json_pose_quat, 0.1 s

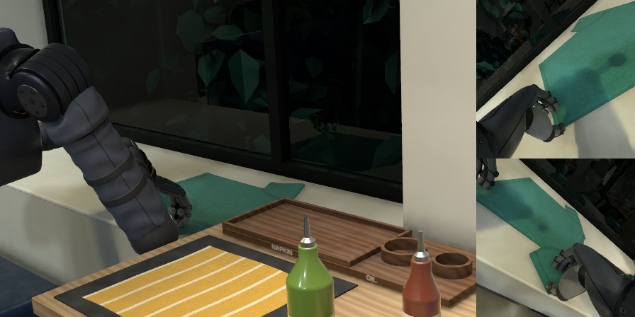R 494 -61 22, 0 0 -100, 97 -25 0, 30, tips 15 25 124, 21 69 126, 4 69 125, -12 70 122, -27 72 109. L 634 175 21, 0 0 -100, -97 24 0, 30, tips 15 -24 125, 21 -69 125, 4 -69 126, -12 -70 122, -28 -72 109. Base. Camera -797 -1203 652, 78 56 -27, 56 -82 -7
{"right": {"position": [0.494, -0.061, 0.022], "rotation": [0.002, -0.789, -0.614, -0.001], "gripper": 0.030, "thumb": [0.015, 0.025, 0.124], "index": [0.021, 0.069, 0.126], "middle": [0.004, 0.069, 0.125], "ring": [-0.012, 0.070, 0.122], "little": [-0.027, 0.072, 0.109]}, "left": {"position": [0.634, 0.175, 0.021], "rotation": [0.000, 0.615, -0.789, -0.001], "gripper": 0.030, "thumb": [0.015, -0.024, 0.125], "index": [0.021, -0.069, 0.125], "middle": [0.004, -0.069, 0.126], "ring": [-0.012, -0.070, 0.122], "little": [-0.028, -0.072, 0.109]}, "base": [0.000, 0.000, 0.000]}

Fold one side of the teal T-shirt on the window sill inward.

{"right": {"position": [0.495, -0.061, 0.021], "gripper": 0.029, "thumb": [0.015, 0.024, 0.124]}, "left": {"position": [0.634, 0.175, 0.019], "little": [-0.027, -0.071, 0.109]}}
